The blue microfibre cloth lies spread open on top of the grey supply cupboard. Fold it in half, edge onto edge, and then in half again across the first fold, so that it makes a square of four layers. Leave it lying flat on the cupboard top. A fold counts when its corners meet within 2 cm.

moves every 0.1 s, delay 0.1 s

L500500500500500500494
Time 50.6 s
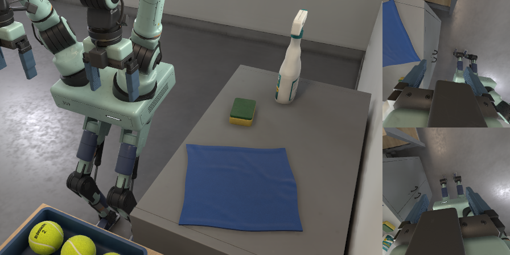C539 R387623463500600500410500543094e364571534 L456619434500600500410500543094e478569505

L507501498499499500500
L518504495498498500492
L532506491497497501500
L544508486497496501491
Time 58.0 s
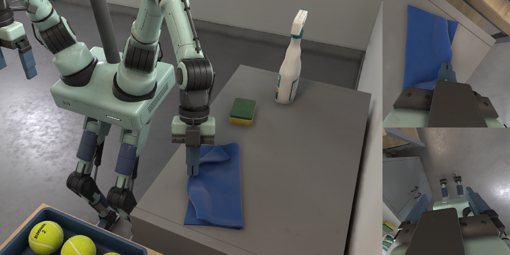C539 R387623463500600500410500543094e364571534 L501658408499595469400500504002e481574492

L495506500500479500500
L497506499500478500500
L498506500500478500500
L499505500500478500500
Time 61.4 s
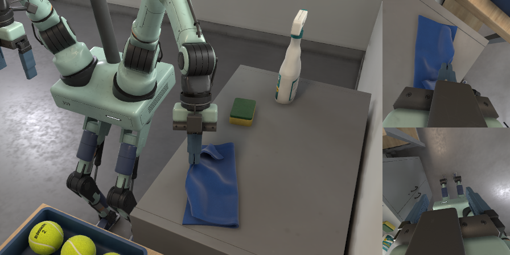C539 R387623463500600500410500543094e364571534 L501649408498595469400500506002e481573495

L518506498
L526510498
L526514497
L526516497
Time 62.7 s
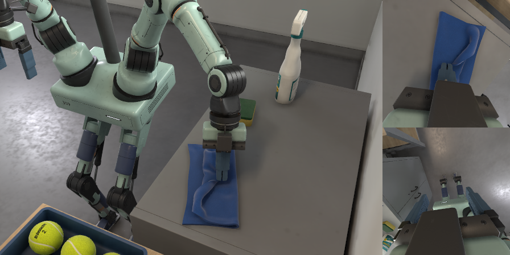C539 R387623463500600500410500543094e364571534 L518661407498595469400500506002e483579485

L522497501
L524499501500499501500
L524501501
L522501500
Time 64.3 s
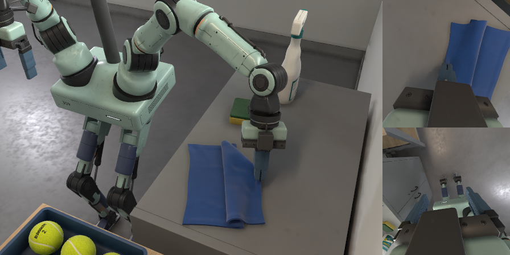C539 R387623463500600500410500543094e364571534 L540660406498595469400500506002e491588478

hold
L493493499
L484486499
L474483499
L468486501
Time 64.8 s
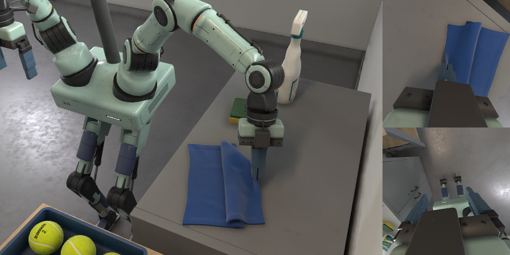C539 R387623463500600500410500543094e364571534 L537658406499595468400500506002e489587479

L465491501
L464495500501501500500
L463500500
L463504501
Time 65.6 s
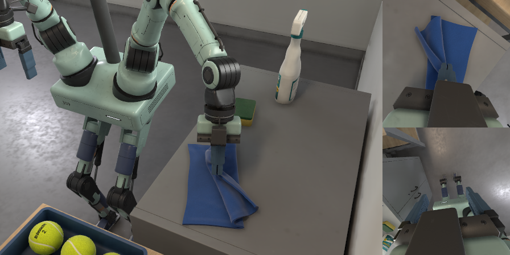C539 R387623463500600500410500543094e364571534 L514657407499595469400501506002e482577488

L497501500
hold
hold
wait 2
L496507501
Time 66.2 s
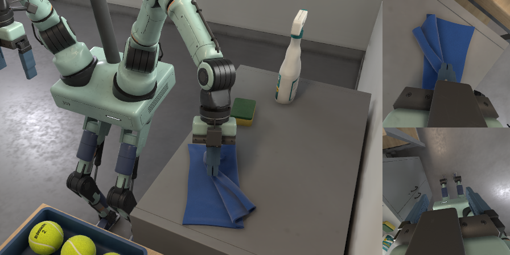C539 R387623463500600500410500543094e364571534 L512658407498595469400500507002e482577488

L492514503
L485517503500500500500
L480514503
L477508503500499500500
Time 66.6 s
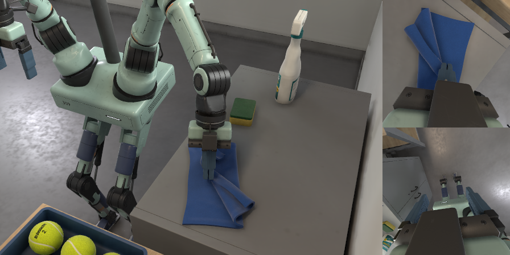C539 R387623463500600500410500543094e364571534 L509662407498595469400501506002e482577488

L477504503
L484501502
hold
hold
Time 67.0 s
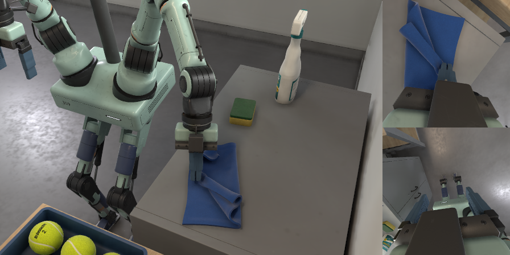C539 R387623463500600500410500543094e364571534 L502663408499595469400501505002e481575490

hold
hold
hold
hold
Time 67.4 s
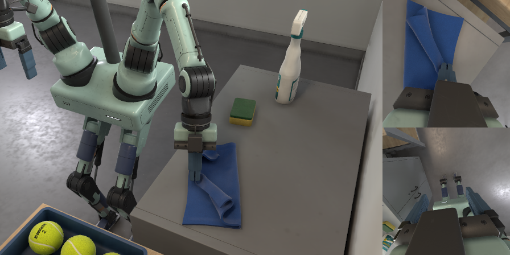C539 R387623463500600500410500543094e364571534 L502663408499595469400500505002e481575490

hold
hold
hold
hold
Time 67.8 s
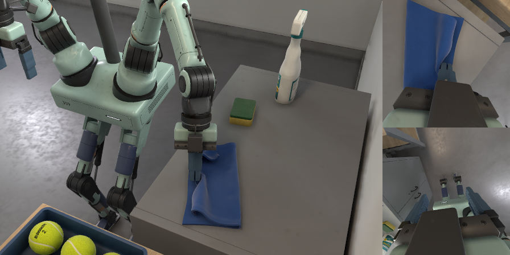C539 R387623463500600500410500543094e364571534 L502663408499595469400500505002e481575490

hold
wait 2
L500500500500500500515
L500500500500500500514
hold
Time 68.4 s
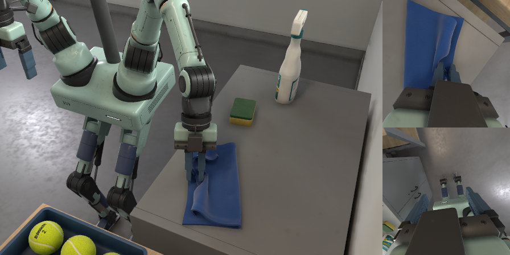C539 R387623463500600500410500543094e364571534 L502663408499595469400500505017e481575490

hold
L500498500
L502489498
L504478496500499501500
L508472493501494501500
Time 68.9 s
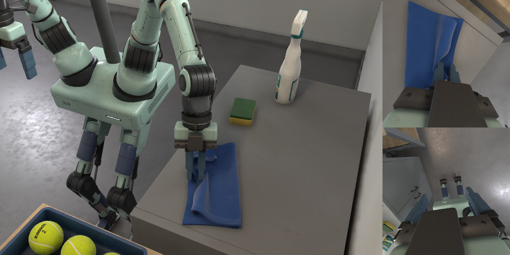C539 R387623463500600500410500543094e364571534 L502661408499595469400500505016e481575491

L510473490502488501504
L513478485504483501500
L514484481504480501500
L516490478505479501500
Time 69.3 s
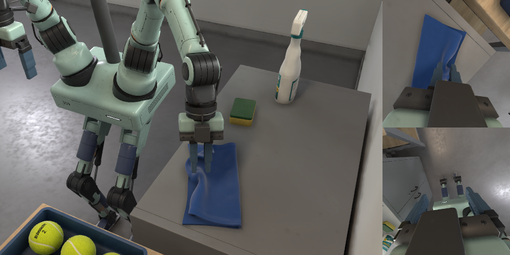C539 R387623463500600500410500543094e364571534 L506652404501596472400499491020e481576490

L518496477505478501500
L518501476505478502500
L517506477504479501500
L515509480504480501503
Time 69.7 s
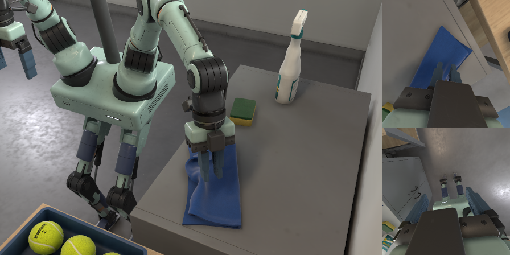C539 R387623463500600500410500543094e364571534 L512651396506598479406498465020e479583479

L513512483503482501500
L512513486503485501497
L510513489502488501500
L506509493
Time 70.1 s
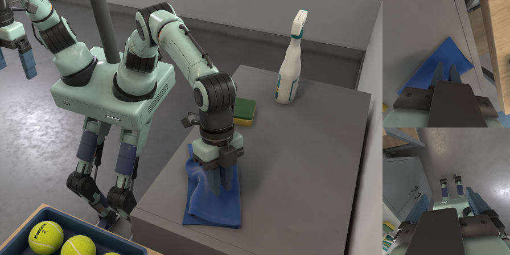C539 R387623463500600500410500543094e364571534 L516655391509598485415499447019e479593468

hold
hold
L500500500
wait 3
L496499499500504500505
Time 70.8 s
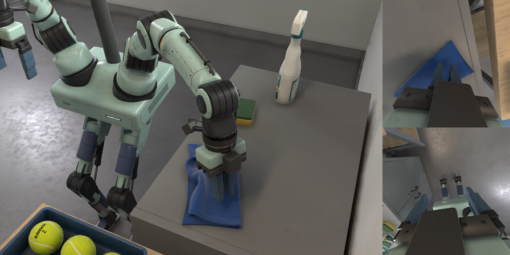C539 R387623463500600500410500543094e364571534 L517657389509599486418499443019e480596465

L492499499500509500504
L487499498500515500500
L485500498500519500503
L482500497500521500500
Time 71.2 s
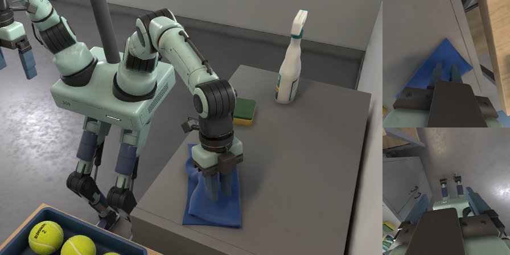C539 R387623463500600500410500543094e364571534 L514656389507599485412499453023e479596466

L481501497500522500504
L480501497500522499500
L480501498500522499500
L481501498500522500500
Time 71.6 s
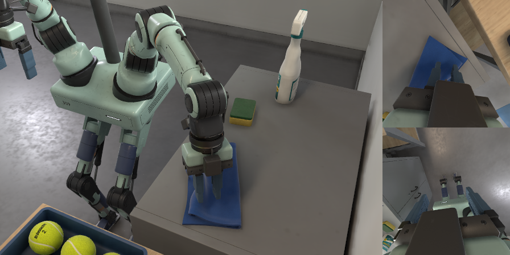C539 R387623463500600500410500543094e364571534 L508657388504599483403500478028e479594467

L482502498500520500500
L485505497500517500500
L488506497500513500500
L493505498500508500500
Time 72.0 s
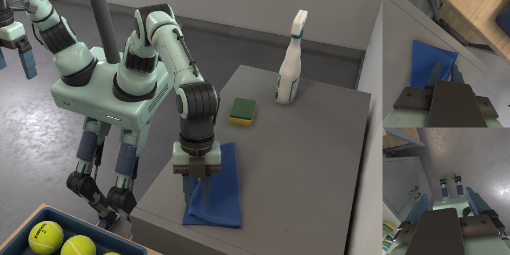C539 R387623463500600500410500543094e364571534 L502658387500598483400500501028e478593468

hold
hold
hold
L500502500
L499511499501501503500
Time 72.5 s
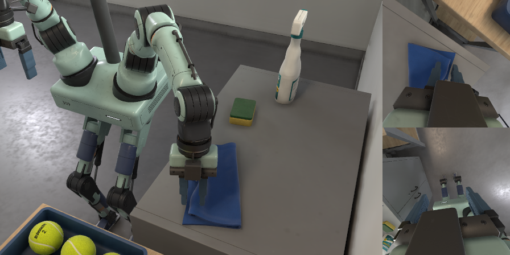C539 R387623463500600500410500543094e364571534 L501659387499599483400500506028e478593467

L498521497501501506500
L498523497
L500518498
L499511500
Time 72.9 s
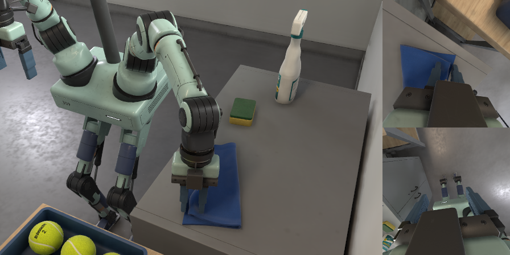C539 R387623463500600500410500543094e364571534 L500665386494599484400495507028e479596466

L500507500
L500505500
L500504500500500500490
L500503500500500501490
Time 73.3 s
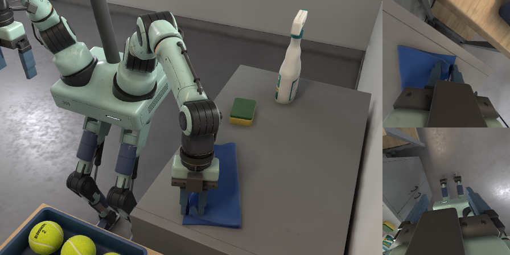C539 R387623463500600500410500543094e364571534 L500666386494598483400495507028e479596465

L499503500500500501490
L499502500501500501491
L499502500501500500495
L499502500500500500495
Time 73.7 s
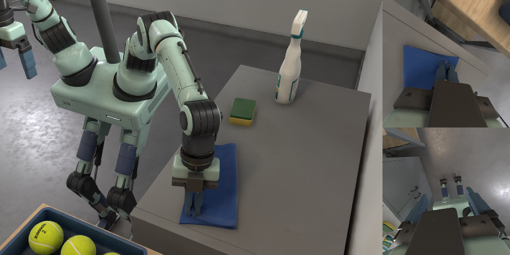C539 R387623463500600500410500543094e364571534 L500666386494598483400495507006e479596465

hold
hold
hold
L500503500501500501490
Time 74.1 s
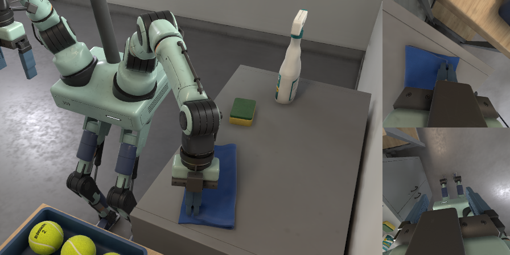C539 R387623463500600500410500543094e364571534 L500666386494598483400495507005e479596465

hold
hold
L499503500500500500500
hold
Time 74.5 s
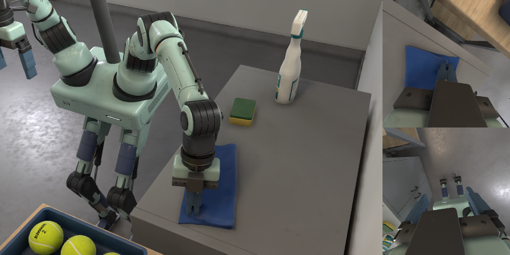C539 R387623463500600500410500543094e364571534 L500666386493598484400494507005e480596465

hold
L500497500
L502491499
L504486499
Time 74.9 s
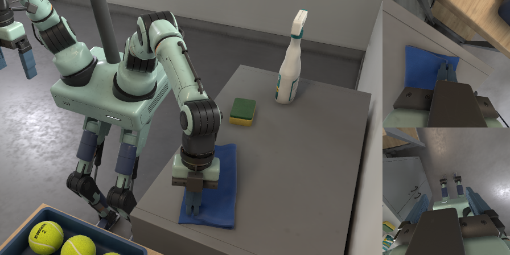C539 R387623463500600500410500543094e364571534 L500666386494598483400495507005e479596465

L505485500
L504489500
hold
hold
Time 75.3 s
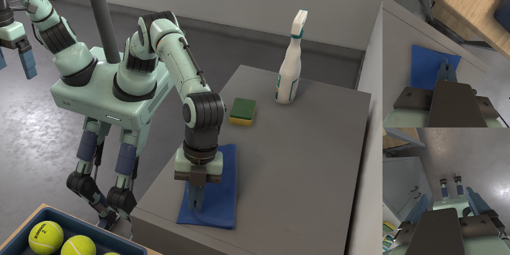C539 R387623463500600500410500543094e364571534 L502661386493598483400495507005e480596466

hold
L499500500500500499537
L500498501
L500488503
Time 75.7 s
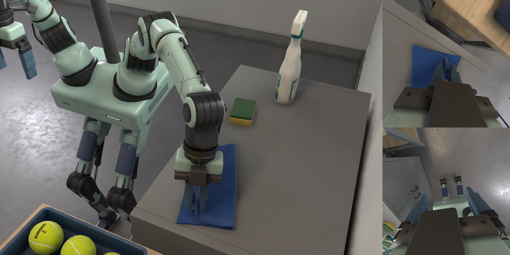C539 R387623463500600500410500543094e364571534 L502661386494598483400495507035e480596465

L502477505500499500500
L504471509501493500500
L506474513503486500500
L507478518504481500500
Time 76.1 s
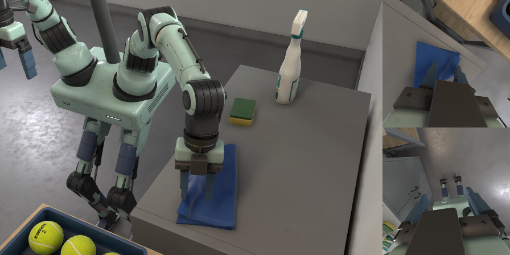C539 R387623463500600500410500543094e364571534 L502654388495599484400495503042e480594467

L508482521504478501503
L508485524504478501500
L509487526504477501492
L509490527504478500500
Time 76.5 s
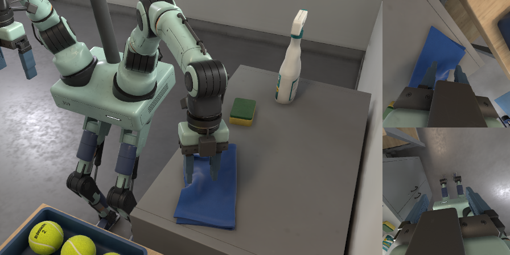C539 R387623463500600500410500543094e364571534 L505648395498599487403495477045e479589472

L510492528504477500490
L510495529504478500500
L511496530504478501497
L511497529505478501500
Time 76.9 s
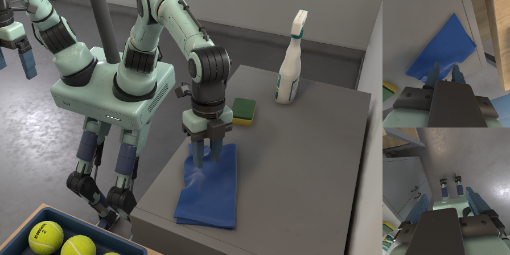C539 R387623463500600500410500543094e364571534 L509645405501600492413496452030e479583478

L511498529505477501500
L511499528504478501500
L511500527504479500500
L509500523503481500500
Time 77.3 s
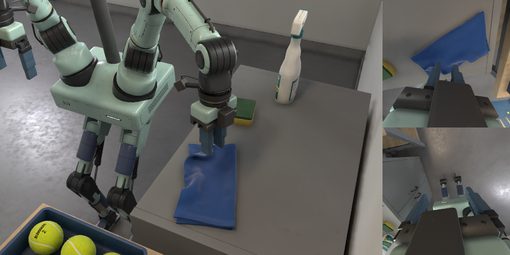C539 R387623463500600500410500543094e364571534 L513644415501600497429498430030e480579483

L507501519503484500503
L505501512502490501500
hold
L501500502501499500495
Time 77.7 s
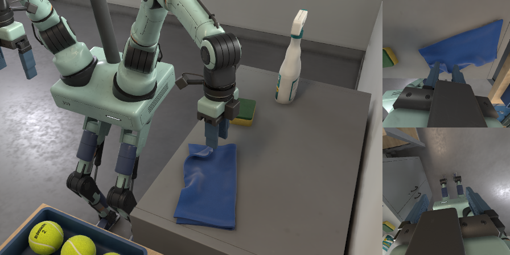C539 R387623463500600500410500543094e364571534 L515645421501600500442500419033e481577487

hold
hold
hold
hold
L499501500500495500500
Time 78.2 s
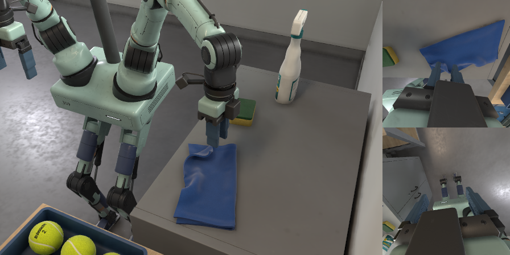C539 R387623463500600500410500543094e364571534 L515645421501600501442501418028e481577487

L498502501499490500500
L497503503499484500500
L497504505500480500505
L497505506500477501500
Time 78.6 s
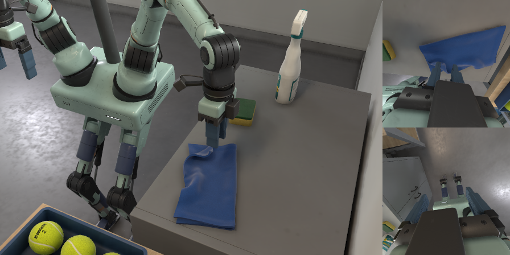C539 R387623463500600500410500543094e364571534 L514645422501600500453500412029e481577488

L497506505500476500497
L497505505500476500500
L497505505500476500500
L497505505500476500500
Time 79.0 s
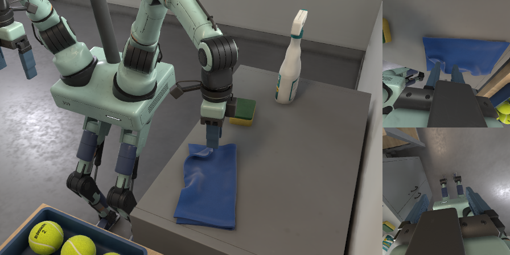C539 R387623463500600500410500543094e364571534 L513647424501600500480501402030e481576490

L497506504500476500500
L497506503500476500500
L498506503499476500500
L498507503499476500505
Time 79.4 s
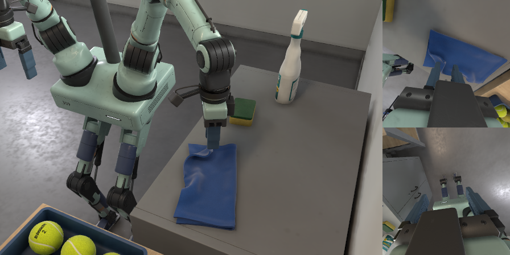C539 R387623463500600500410500543094e364571534 L512649425501600501509501400030e481575491

L498507503499476500500
L497507502500476501500
L498507502500476501497
L498508501500477500500
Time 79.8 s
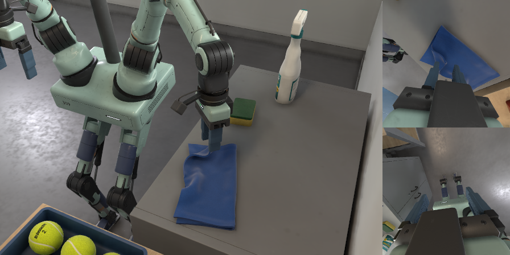C539 R387623463500600500410500543094e364571534 L511652426500600500537500407034e481574492

L499508501500479500500
L499507501500482500500
L500506500500486500500
L500504500500491500500
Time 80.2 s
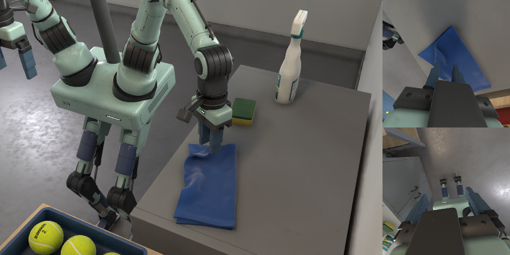C539 R387623463500600500410500543094e364571534 L511654426500600500559500419032e481575492

hold
hold
hold
L501508500500501500494
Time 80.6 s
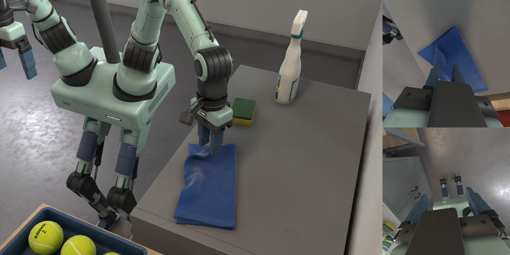C539 R387623463500600500410500543094e364571534 L511655426500600500564500423032e481575491

L502516501500501500490
L503522501
L503521501
L502517500
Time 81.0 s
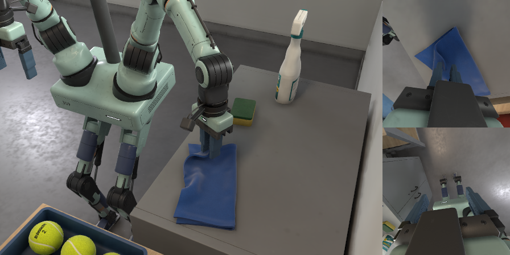C539 R387623463500600500410500543094e364571534 L512660427500600500563500422022e481575490

L500511500
L500506500
hold
hold
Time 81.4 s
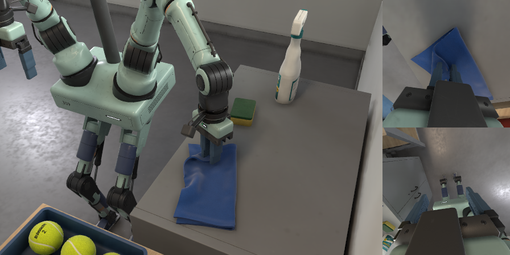C539 R387623463500600500410500543094e364571534 L512664427500600500563500422022e480576488

L500500500500500500490
L500500500500500500490
L500500500500500500491
L500500500500500500494
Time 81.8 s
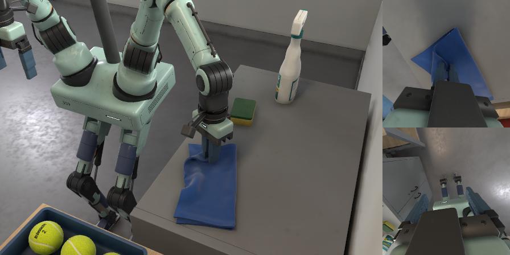C539 R387623463500600500410500543094e364571534 L512664427500600500563500422006e480576488

hold
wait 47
L496493504
L492487509500499500500
L485484518
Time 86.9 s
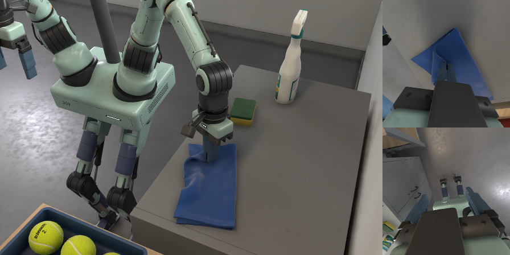C539 R387623463500600500410500543094e364571534 L512664427500600500563500422003e480576488

L480488525
L477497528
L478506527
L482512522
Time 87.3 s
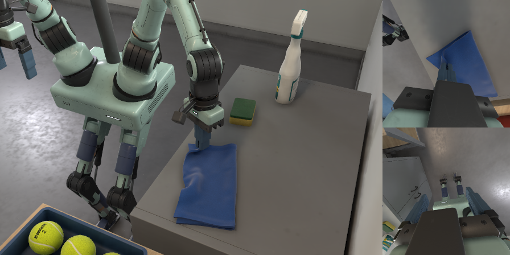C539 R387623463500600500410500543094e364571534 L506659434500600500564500423003e483572499

L487514518
L492510510
L496506505
hold
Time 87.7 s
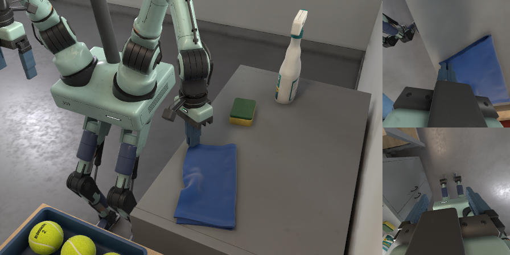C539 R387623463500600500410500543094e364571534 L501664441500600500564500423003e484570505

hold
hold
L500500500500500500513
hold
